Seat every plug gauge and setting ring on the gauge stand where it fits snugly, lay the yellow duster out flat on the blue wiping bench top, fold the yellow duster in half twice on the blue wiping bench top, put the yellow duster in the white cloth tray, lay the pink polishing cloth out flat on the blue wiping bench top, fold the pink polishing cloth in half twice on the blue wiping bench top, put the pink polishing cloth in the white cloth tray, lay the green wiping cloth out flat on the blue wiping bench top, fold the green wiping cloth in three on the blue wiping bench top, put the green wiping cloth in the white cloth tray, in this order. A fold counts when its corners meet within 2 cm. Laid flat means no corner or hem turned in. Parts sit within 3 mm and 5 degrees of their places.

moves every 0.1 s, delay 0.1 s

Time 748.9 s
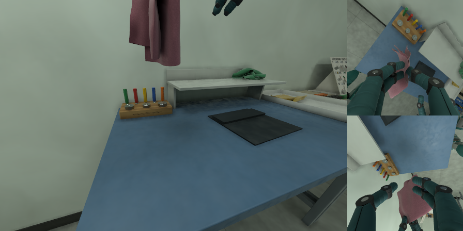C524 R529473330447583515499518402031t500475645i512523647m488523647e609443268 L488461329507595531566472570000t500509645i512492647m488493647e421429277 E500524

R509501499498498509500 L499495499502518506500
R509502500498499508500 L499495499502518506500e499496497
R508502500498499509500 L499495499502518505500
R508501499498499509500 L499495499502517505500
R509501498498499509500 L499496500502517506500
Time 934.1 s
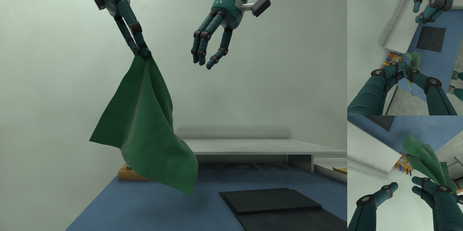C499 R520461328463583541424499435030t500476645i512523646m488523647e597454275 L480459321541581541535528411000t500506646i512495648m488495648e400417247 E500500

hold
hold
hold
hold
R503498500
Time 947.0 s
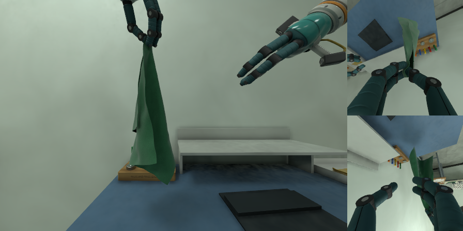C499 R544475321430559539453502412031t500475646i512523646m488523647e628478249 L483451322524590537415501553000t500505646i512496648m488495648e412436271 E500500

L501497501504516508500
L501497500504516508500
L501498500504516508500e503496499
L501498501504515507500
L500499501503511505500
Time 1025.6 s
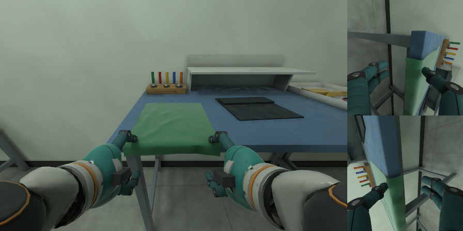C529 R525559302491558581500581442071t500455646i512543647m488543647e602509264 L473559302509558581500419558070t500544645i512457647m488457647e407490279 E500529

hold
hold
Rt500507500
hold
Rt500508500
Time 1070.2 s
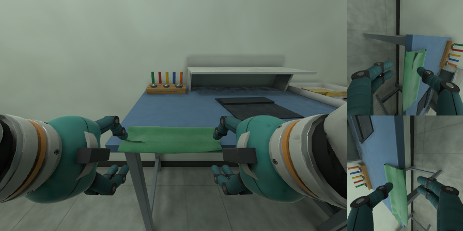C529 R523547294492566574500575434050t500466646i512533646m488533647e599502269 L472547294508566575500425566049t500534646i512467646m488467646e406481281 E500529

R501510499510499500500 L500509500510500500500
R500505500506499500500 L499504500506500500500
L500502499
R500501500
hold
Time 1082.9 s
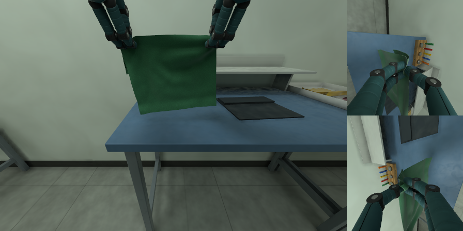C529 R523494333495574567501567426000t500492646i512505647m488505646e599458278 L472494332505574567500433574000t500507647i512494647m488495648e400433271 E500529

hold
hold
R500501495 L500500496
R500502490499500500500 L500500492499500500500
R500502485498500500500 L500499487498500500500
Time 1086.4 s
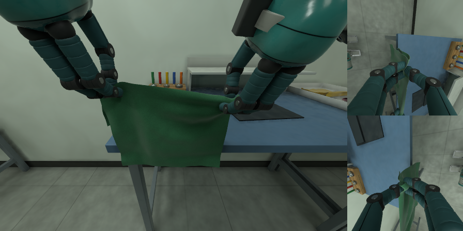C529 R524519297495590544500544410000t500492645i512505647m488505646e602469276 L473512297505590544500456590000t500507647i512494647m488495648e400436271 E500529

hold
hold
hold
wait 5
R500500505498500500500 L500500505498500500500
R500500510495500500500 L500500510495500500500
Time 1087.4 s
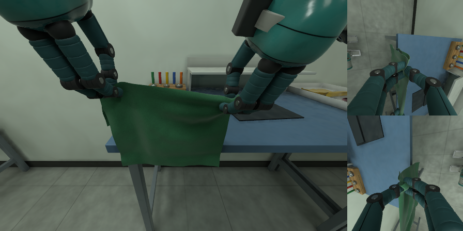C529 R524519297495590543500543410000t500492645i512505647m488505646e602468276 L473512297505590544500456590000t500507647i512494647m488495648e400436271 E500529

R500499515492500500500 L500500516492500500500
R500499518491500499500 L500500519491500500500
R500501518491500499500 L500500520490500500500e505500504
R500502517491501499500 L500501520490500501500
R500502517490501499500 L500501520491500501500
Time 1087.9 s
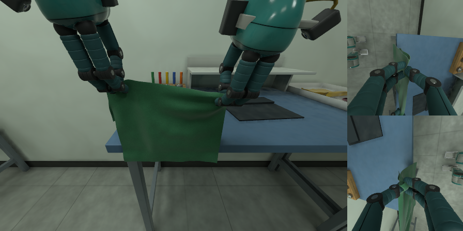C529 R524520305495595531501531405000t500492645i512504647m488505646e601468277 L474513305505595531500469595000t500507647i512494647m488495648e400437272 E500529

R500500517491500500500 L499500519492500500500
R501504516491500500500 L499504518491499500500
R501506515492500499500 L499506518492499501500
R501506515493500499500 L499507518493500501500
R500506514493500499500 L499508518493500501500
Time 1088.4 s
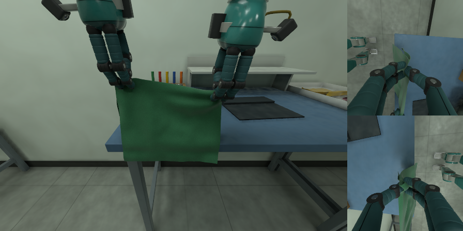C529 R524521313497599514500514401000t500492645i512504647m488505646e597468280 L474514315503599514500486599000t500507647i512494647m488495648e405440277 E500529

R500506514493500499500e489500504 L499509517493500501500
R501507515494500499500 L500509517493500501500
R501508514494500499500 L500510516494500501500
R501511512493500499500 L500514514493500501500
R500512511493500499500 L499514513494500501500
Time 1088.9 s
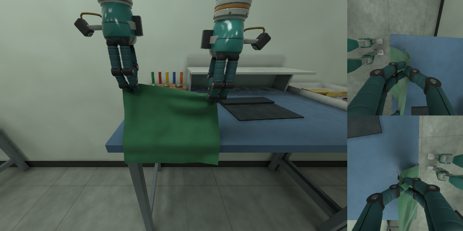C529 R524525321498600499501499400000t500492645i512504647m488505646e589471283 L474520324502600499500501600000t500507647i512494647m488495648e414448283 E500529

R499512510494500499500 L499515511494500501500
R500512508494500499500 L499515510494500501500
R501512507494500499500 L500515510494499501500
R500513508495500499500 L500515510495499501500
R500513509497500499500 L500515509497500500500
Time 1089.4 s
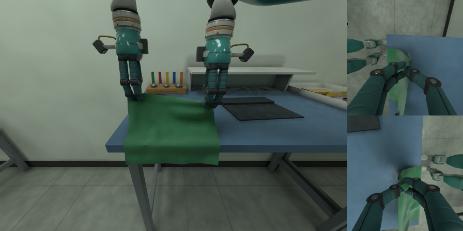C529 R524532325500599487501487401000t500492645i512504647m488505646e581474285 L473528330500599487499513599000t500507647i512494647m488495648e422456286 E500529

R501513509498500500500 L499515509498500500500e512509504
R501512508498500500500 L499515510498500500500
R501512508 L500516511
R501512509499500500500 L500516511499500500500
R500511510 L500514513
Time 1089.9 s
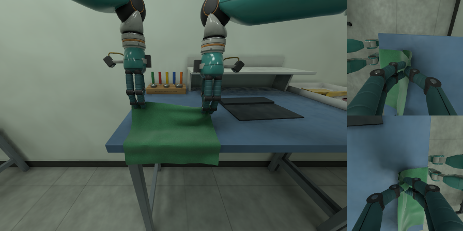C529 R524539330500599483501483401000t500492645i512504647m488505646e576478286 L473536335500599483500517599000t500507647i512494647m488495648e428463288 E500529

R500510510 L500513513
R500510511 L499512513
R500510512 L498512513
R499509513 L499512514
R500506513 L500510515
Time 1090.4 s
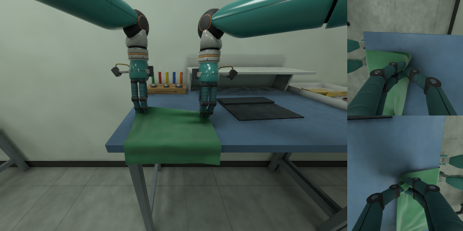C529 R524544335500598482501482402000t500492645i512504647m488505646e571480287 L473543341500598482500518598000t500507647i512494647m488495648e435469289 E500529

R501505512 L500508514
R501505509 L500507510
L500504506
hold
hold
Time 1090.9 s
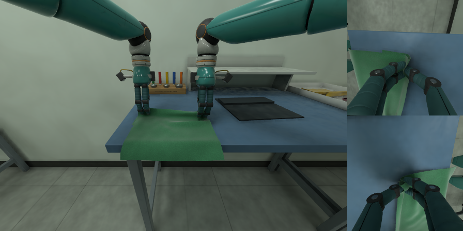C529 R524546340500598482501482402000t500492645i512504647m488505646e564481288 L473547347500598482500518598000t500507647i512494647m488495648e447475289 E500529

R500500501 L499500500
hold
hold
hold
hold
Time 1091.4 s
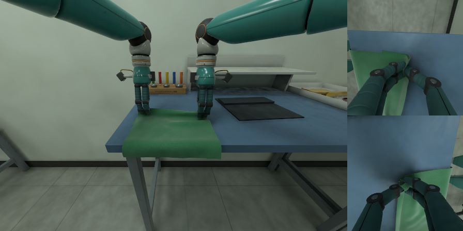C529 R524546340500598483501483402000t500492645i512504647m488505646e564481288 L473547347500598483500517598000t500507647i512494647m488495648e447475289 E500529

hold
hold
hold
hold
hold
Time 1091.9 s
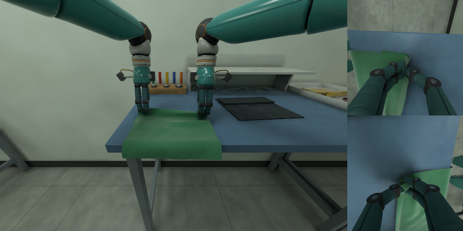C529 R524546340500599483501483401000t500492645i512504647m488505646e564481288 L473547347500598483500517598000t500507647i512494647m488495648e447475289 E500529

hold
hold
R501500501501500500500 L500500501501500500500
R500500503503500500500 L500500502503500500500
R500500504505501500500 L500499504505500500500
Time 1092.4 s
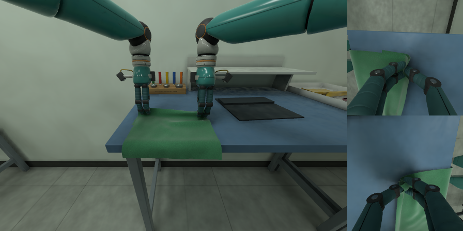C529 R524546341500599483501483401000t500492645i512504647m488505646e564481288 L473547347500599483500517599000t500507647i512494647m488495648e446475289 E500529

R500501505506500500500 L500499505506500500500
R501501504505500500500 L500499505506500500500
R501500503504500500500 L500500503504500500500
L500500502502500500500
hold
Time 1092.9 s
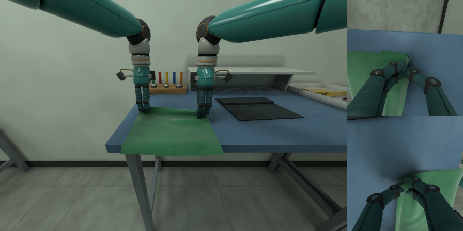C529 R524546343500600493500493400000t500492645i512504647m488505646e568481287 L474546350500600493500507600000t500507647i512494647m488495648e440472289 E500529

hold
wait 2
R500500500
Rt500512494i500491496m500492496 Lt500485492i500510495m500512494
Rt500499498i500504499m500504499 Lt500500497i500497498m500498498
Rt500486500i500517500m500517500 Lt500515498i500485499m500484498
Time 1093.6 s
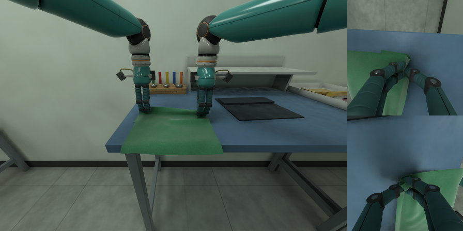C529 R524547343500600493500493400000t500492645i512505647m488505646e568481287 L474546350500600493500507600000t500507647i512494647m488495648e440472289 E500529

Rt500482500i500520500m500520500 Lt500520499i500481500m500480499
Rt500483501i500518501m500518501 Lt500518500i500483500m500481500
Rt500492500i500509500m500509500 Li500491500m500490500
Rm500503500 Lt500503500
hold
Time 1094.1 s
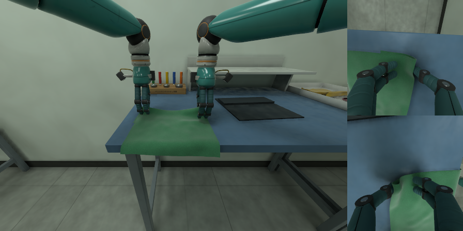C529 R524546343500600493500493400035t500473645i512525647m488526646e568481287 L473546350500600493500507600035t500527645i512475646m488474646e440472289 E500529

hold
hold
R500498501501500500500 L500498500501500500500
R500494502503500500500 L499494501503500500500
R500489502505500500500 L499490501504500500500e487485500
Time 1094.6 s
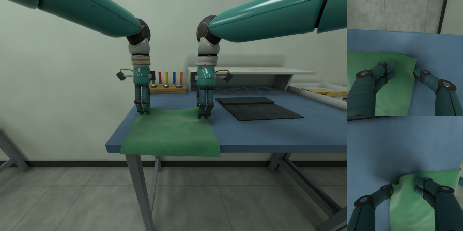C529 R524546343500600493500493400035t500474645i512525646m488526646e569481287 L474546350500600493500507600036t500527645i512474646m488474646e439472289 E500529

R500487502506500500500e512489500 L501487498505500500500
R500486499506500500500 L502486495506500500500
R500485496505500500500 L501485492506500500500
R499487493505500500500 L500487489505500500500
R500487492505500500500 L500488489505500500500
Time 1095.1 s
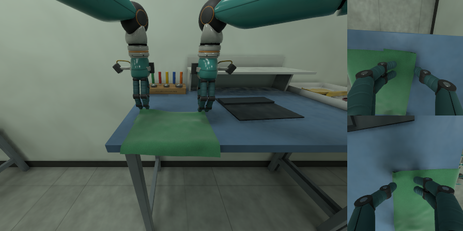C529 R524539343500600503501503400035t500474645i512525646m488526646e575476287 L474539348500600503500497600036t500527645i512474646m488474646e430463289 E500529

R500489493504500500500 L500489491504500500500
R500492494503500500500 L500492493503500500500
R499496496 L500495496502500500500
R500498499
hold
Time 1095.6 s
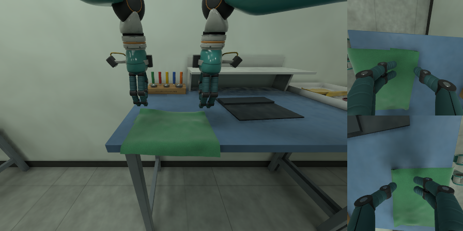C529 R524534340500599510501510401035t500474645i512525646m488526646e581473286 L474534344500599511500489599036t500527645i512474646m488474646e423456287 E500529

hold
R500500500501500500500t500498500i500502500m500501500 L500500499t500501500i500498500m500499500
R500500496502500500500t500490500i500510500m500510500 L500500495502500500500t500510500i500490500m500490500
R501500491504500501500t500488500i500512500m500512500 L499499490504500499500t500512500i500488500m500488500
R500499483507500501500i500510500 L499497480507500499500
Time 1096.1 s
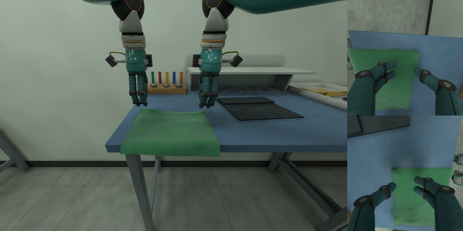C529 R524534339500599512501512401045t500468645i512530646m488530646e583473285 L474534343500599512500488599045t500532645i512469646m488470646e420455286 E500529

R501498476510500501500 L499496471510500499500
R501498470511499502500 L498497466512500499500e476480487
R501498468512499502500 L498498465512501498500
R499497470512500502500 L499497465511501498500
R498499471511500502500 L499499466511500498500
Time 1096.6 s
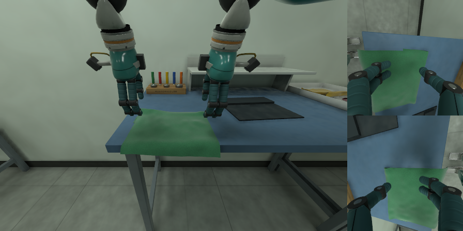C529 R524533325497595532501532405059t500461645i512538646m488537646e596473279 L473533327503595532500468595059t500539645i512462646m488462646e408447280 E500529

R499500471511499502500 L498499467512500499500
R500502469512499501500 L497500467512501499500
R500507469513499501500 L498505468513501499500
R500511470514499501500 L498510470514501499500
R500513470514499501500 L500514471514501499500
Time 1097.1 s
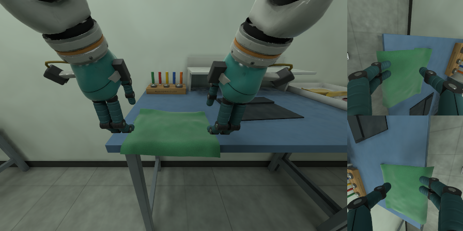C529 R524535310494585553501553415059t500461645i512538646m488537646e602478276 L472533310505584553500447585059t500539645i512462646m488462646e403449278 E500529

R500513470514499501500 L501516472514501499500
R500515470514500501500 L501519472514501499500e515535513
R499518472514500501500 L501520474514500499500e531527517
R499524481513499501500e493539492 L501524483514500499500e535527516
R500528493512500501500 L501527495513501499500
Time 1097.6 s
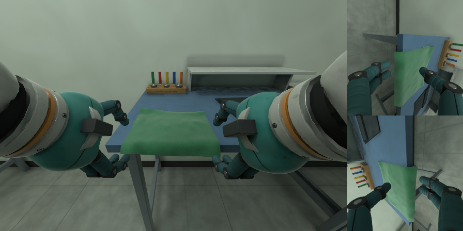C529 R523542295491568573500573432059t500461645i512538646m488537646e599495273 L472542296508568573500427568059t500539645i512462646m488462646e414465285 E500529

R501529504511500500500 L500530504511500500500
R499525510511500500500 L499527510509500500500
R499519511508500500500 L500519512507500500500
R499511509505499500500 L500510510505500500500
R500504505 L500504505
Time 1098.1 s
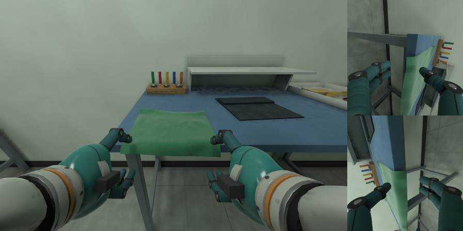C529 R523554297491554583500584445059t500461645i512538646m488537646e598504270 L472554299509555583500416555059t500539645i512462646m488462646e419478286 E500529

L500502501
R500500500
hold
R500500501
R500500503 L500500502501500500500
R500500506501500500500 L500499505
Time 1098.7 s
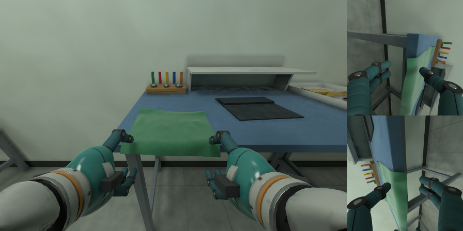C529 R523555299491553584500585447059t500461645i512538646m488537646e598504269 L472556300509553584500415553059t500539645i512462646m488462646e419479286 E500529

R500499508502501500500 L500499507502500500500
R501498510503501500500 L500499508503500500500
R501498510503500500500 L500499508503500500500
R501498509503500500500 L500498508502500500500
R500497508502500500500 L500497508502500500500e503495501
